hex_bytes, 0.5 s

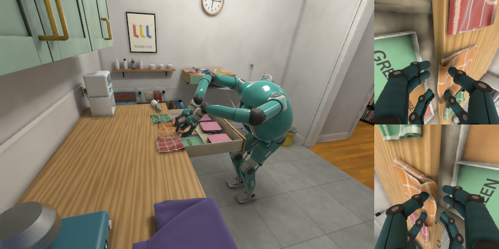R -44 551 1072, -56 76 -34, 71 65 28, 27, tips 0 -24 146, 12 19 147, -12 21 146. L -24 553 994, -64 77 1, -76 -64 -10, 35, tips 0 32 146, 12 -20 147, -12 -20 147. Base. Camera 1433, 1 44 90, 100 -3 0

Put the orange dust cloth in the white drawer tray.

7F97DF7DD800800800EB380085E8028007A48018007A98007F38207D5800800800CA780080080080085C80180085C801800800800
